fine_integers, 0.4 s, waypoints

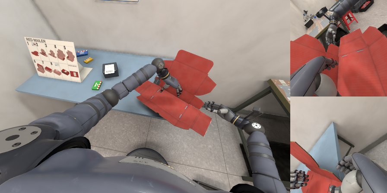R 518 -305 855, 10 99 -13, 91 -14 -38, 44, tips 15 17 125, 21 76 126, 4 77 125, -13 78 122, -27 79 110. L 546 -49 882, 0 -1 -100, 4 100 -1, 96, tips 15 12 123, 21 -106 124, 4 -107 125, -12 -107 121, -28 -105 102. Base. Camera 120 17 1406, 56 14 -82, 24 -97 0
51815,-30489,85508,-15413,-9184,-9364,4425,1528,1723,12451,2106,7637,12576,428,7658,12528,-1275,7763,12188,-2725,7940,10957,54620,-4943,88182,-602,-31388,216,9600,1468,1218,12284,2117,-10614,12403,421,-10696,12512,-1247,-10698,12129,-2763,-10459,10189,0,0,0

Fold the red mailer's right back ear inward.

51818,-30488,85509,-15409,-9185,-9364,4385,1541,1712,12451,2097,7575,12535,427,7640,12523,-1274,7683,12176,-2728,7866,10943,57217,-3624,82386,-5384,-30866,465,9600,1460,1239,12276,2121,-10595,12410,417,-10676,12515,-1251,-10679,12134,-2838,-10442,10202,0,-3,0
